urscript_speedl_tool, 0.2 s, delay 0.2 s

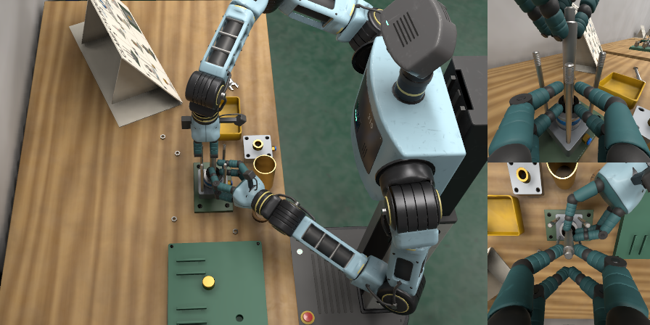R -31 1261 843, 0 100 0, 7 0 -100, 9, tips 19 -12 130, 19 13 131, -19 5 130, -19 -5 130. L 2 1349 832, -74 17 65, 66 0 75, 13, tips 18 15 131, 19 -15 131, -19 -16 132, -19 16 131. Base. Camera 1447, 4 84 54, 100 -5 0

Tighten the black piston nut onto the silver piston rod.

speedl(in_tool([0.006, 0.030, 0.000, 0.00, 0.00, -2.09]), a=5) # right
rq_move(255) # right
set_thumb([0.000, 0.000, 0.000]) # right
set_index([0.000, 0.000, 0.000]) # right
set_middle([0.000, 0.000, 0.000]) # right
set_ring([0.000, 0.000, 0.000]) # right
speedl(in_tool([0.000, 0.000, 0.000, 0.00, 0.00, 0.00]), a=5) # left
rq_move(223) # left
set_thumb([0.000, 0.000, 0.000]) # left
set_index([0.000, 0.000, 0.000]) # left
set_middle([0.000, 0.000, 0.000]) # left
set_ring([0.000, 0.000, 0.000]) # left
set_base([0.000, 0.000, 0.00])
